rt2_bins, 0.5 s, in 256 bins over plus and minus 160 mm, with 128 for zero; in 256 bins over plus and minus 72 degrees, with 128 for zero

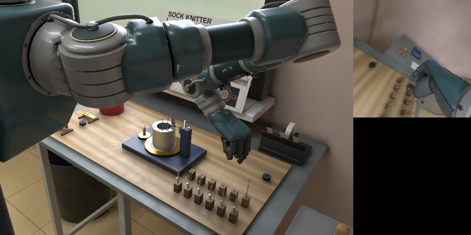R 414 -298 147, -3 -9 -100, -22 -97 10, 5, tips 15 32 124, 16 61 126, 6 43 74, -10 40 66, -21 39 59. Base. Camera -275 -455 636, 79 38 -48, 45 -89 4

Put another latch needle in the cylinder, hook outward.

0 119 98 94 129 128 122 242 128 128 128 128 128 128 128 128 128 128 128 128 128 128 128 128 128 128
